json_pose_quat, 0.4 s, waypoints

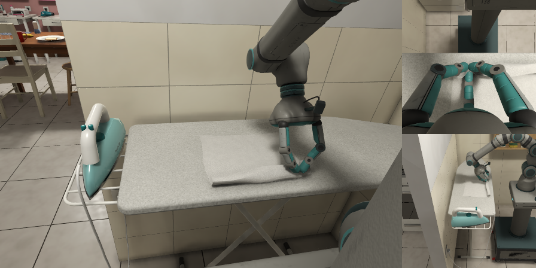R 359 -104 912, -55 0 -83, 42 86 -28, 2, tips 0 -12 176, 8 4 175, -10 5 176. Camera -62 239 1294, 83 -17 -52, -17 -98 4
{"arm": {"position": [0.359, -0.104, 0.912], "rotation": [0.278, -0.249, -0.925, 0.076], "gripper": 0.002, "thumb": [0.000, -0.012, 0.176], "index": [0.008, 0.004, 0.175], "middle": [-0.010, 0.005, 0.176]}}

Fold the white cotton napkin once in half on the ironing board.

{"arm": {"position": [0.410, -0.101, 0.917], "rotation": [0.281, -0.249, -0.924, 0.076], "gripper": 0.001, "thumb": [0.000, -0.008, 0.174], "index": [0.003, 0.001, 0.172], "middle": [-0.004, 0.002, 0.172]}}
